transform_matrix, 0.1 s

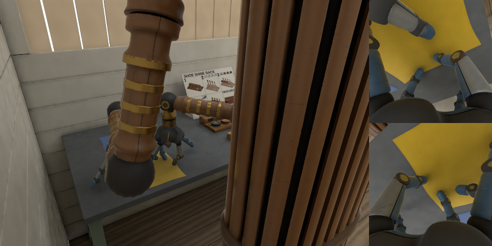R 453 71 19, 0 0 -100, 96 27 0, 41, tips 0 -24 179, 146 0 157, 0 37 180, -146 0 158. L 455 277 19, 0 0 -100, -99 -16 0, 41, tips 0 22 179, 146 0 157, 0 -39 179, -142 0 161. Base. Camera -389 477 640, 79 -45 -42, -50 -86 -1
right matrix: -0.267 0.964 0.002 0.453 0.964 0.267 0.004 0.071 0.003 0.003 -1.000 0.019; gripper: 0.041; thumb: 0.000 -0.024 0.179; index: 0.146 0.000 0.157; middle: 0.000 0.037 0.180; ring: -0.146 0.000 0.158
left matrix: 0.162 -0.987 0.004 0.455 -0.987 -0.162 -0.002 0.277 0.003 -0.004 -1.000 0.019; gripper: 0.041; thumb: 0.000 0.022 0.179; index: 0.146 0.000 0.157; middle: 0.000 -0.039 0.179; ring: -0.142 0.000 0.161
base: 0.000 0.000 0.000

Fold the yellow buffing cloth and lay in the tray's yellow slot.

right matrix: -0.266 0.964 -0.001 0.448 0.964 0.266 0.003 0.070 0.003 0.000 -1.000 0.017; gripper: 0.023; thumb: 0.000 -0.018 0.178; middle: 0.000 0.035 0.179; ring: -0.146 0.000 0.157
left matrix: 0.161 -0.987 -0.001 0.451 -0.987 -0.161 -0.001 0.277 0.001 0.001 -1.000 0.018; gripper: 0.036; thumb: 0.000 0.017 0.179; middle: 0.000 -0.038 0.179; ring: -0.146 0.000 0.158
